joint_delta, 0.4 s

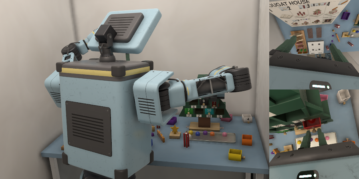R joints 104 49 -109 94 -104 48 -145, 583 -266 180, 50 16 -85, 31 -95 0, 22. L joints 120 44 -88 81 -76 110 -139, 480 296 415, 0 0 -100, 0 -100 0, 110. Torso joints 519. Base. Camera -937 -794 765, 78 55 -28, 55 -83 -8

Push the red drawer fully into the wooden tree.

R495485504477510498489500 B500500500
